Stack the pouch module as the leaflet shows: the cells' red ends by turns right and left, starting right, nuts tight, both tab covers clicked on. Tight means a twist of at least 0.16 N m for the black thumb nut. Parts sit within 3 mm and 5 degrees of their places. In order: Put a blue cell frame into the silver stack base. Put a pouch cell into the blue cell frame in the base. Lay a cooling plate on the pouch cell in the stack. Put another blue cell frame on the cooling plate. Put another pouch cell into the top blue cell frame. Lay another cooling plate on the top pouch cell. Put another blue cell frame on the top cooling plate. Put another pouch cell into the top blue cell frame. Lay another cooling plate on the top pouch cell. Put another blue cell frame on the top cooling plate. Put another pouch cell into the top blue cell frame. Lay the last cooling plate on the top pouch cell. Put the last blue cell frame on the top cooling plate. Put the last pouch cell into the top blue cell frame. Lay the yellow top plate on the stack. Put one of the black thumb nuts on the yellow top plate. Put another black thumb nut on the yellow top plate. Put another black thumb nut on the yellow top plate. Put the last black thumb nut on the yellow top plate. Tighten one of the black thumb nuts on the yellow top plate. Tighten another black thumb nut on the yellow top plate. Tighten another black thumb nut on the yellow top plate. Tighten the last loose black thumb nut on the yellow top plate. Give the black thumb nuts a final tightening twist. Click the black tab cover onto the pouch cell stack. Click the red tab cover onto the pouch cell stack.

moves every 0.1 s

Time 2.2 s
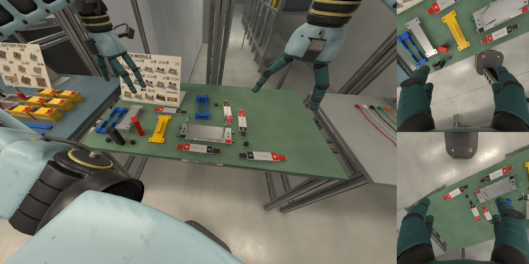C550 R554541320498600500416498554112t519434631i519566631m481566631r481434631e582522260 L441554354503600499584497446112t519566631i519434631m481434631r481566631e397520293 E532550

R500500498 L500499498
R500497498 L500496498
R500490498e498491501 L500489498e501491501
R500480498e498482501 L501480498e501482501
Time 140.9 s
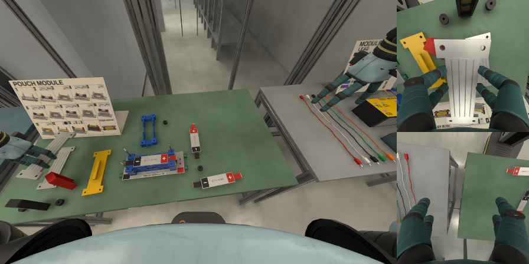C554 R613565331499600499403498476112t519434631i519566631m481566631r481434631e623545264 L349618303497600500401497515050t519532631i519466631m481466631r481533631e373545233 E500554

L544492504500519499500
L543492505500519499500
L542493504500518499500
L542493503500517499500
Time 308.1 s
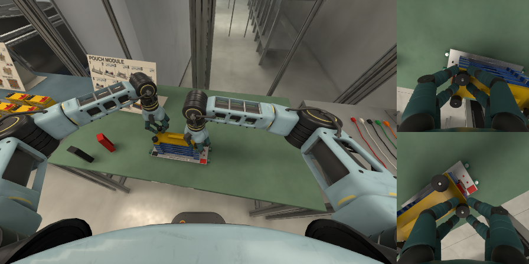C554 R499615324503600499580497440012t519486631i519514631m481514631r481486631e573566303 L456619345503600500598497517012t519514631i519486631m481486631r481514631e400562291 E500554

R501499499500422500500 L500499498500421500500
R501499499500423500500 L500499498500422500500
R501499499500423500500 L500500498500422500500
R501499499500423500500 L501500499500422500500
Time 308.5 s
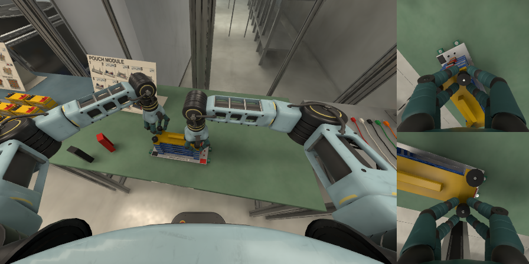C554 R497615323503600502597497523012t519486631i519514631m481514631r481486631e573563303 L455619344501600502549498587012t519514631i519486631m481486631r481514631e400564290 E500554

R501499499499422500500 L501500500500422501500
R501500499499422500500 L501500499500422501500
R501500499500422500500 L501500498500422500500
R501499499500423501500 L501500498500422500500
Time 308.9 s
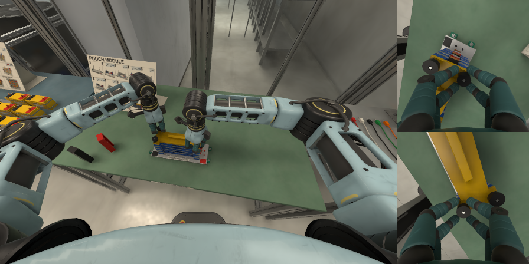C554 R496615320501600503544497590012t519486631i519514631m481514631r481486631e573560304 L455619343499600502464498593012t519514631i519486631m481486631r481514631e400566290 E500554

R501498499500423501500 L501500498500422500500
R501499499500423500500 L501499499500422500500
R501499499500422500500t500505500i500495500m500495500r500505500 L501499500500422500500t500495500i500505500m500505500r500495500
R501500499500422500500 L500499500500422500500
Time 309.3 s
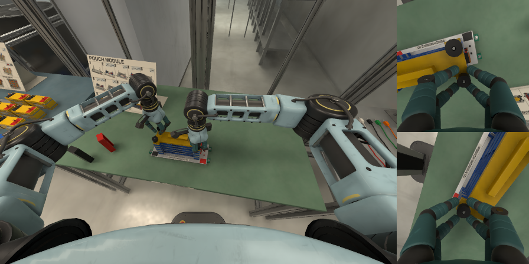C554 R497615318498600502460497592010t519487631i519514631m481513631r481487631e574558304 L455619342498600501405497531010t519513631i519487631m481486631r481513631e401569290 E500554

R501500499500426500500t500505500i500495500m500495500r500505500 L500499500500426500500t500495500i500505500m500505500
R501500499500447500500t500505500i500495500m500495500r500505500 L500499499500446500500t500495500i500505500m500505500r500500501
Rt500505500i500495500m500495500r500505500 Lt500495500i500505500m500501500r500501500
R501499498500489500500t500502500i500497500m500498500r500503500 L500499499500488500500t500499500i500501500m500501500r500499500
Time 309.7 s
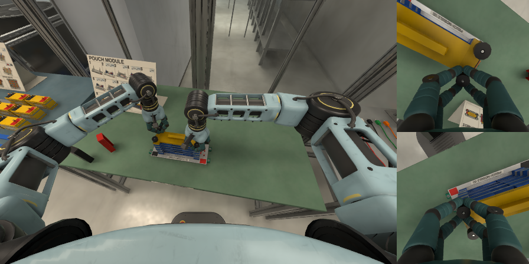C554 R499615318497600501412497548000t519494631i519508631m481507631r481492631e574556304 L456619342498600499406497466000t519507631i519492631m481491631r481510631e402571289 E500554

Rt500504498i500494497m500494497r500506497 Lt500496498i500506497m500507497r500492497
Rt500509496i500487494m500488494r500513494 Lt500492496i500512494m500513494r500486494
Rt500512494i500482491m500482491r500518491 Lt500489494i500517491m500517491r500482491
R500500498500513500500 L501499498500513500500t500493497i500512495m500511495r500489495e500495502
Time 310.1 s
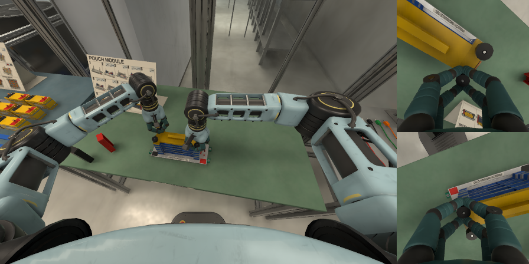C554 R500615318497600500411497545000t519496631i519507631m481504630r481497630e574556304 L456619342498600499407497463000t519505630i519494630m481494630r481506630e402571289 E500554

R500499498500536500500 L501499498500537500500t500494498i500509496m500509497r500492497
R500499498500558500500 L501499498500559500500t500493497i500511495m500508497r500493497
R500499497500571500500 L501499498500571500500i500510495m500509496r500491496
R500499498500576500500 L501499498500576500500t500494497i500512494m500510495r500489495
